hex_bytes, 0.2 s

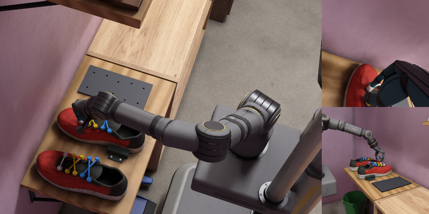R -86 1417 846, 4 100 -6, -62 7 78, 7, tips 13 25 104, 13 54 105, 5 37 63. Base. Camera 1515, 9 84 54, 99 -11 0

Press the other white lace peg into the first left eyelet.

7F080182F800800800E81800800800800800800800800800800800800
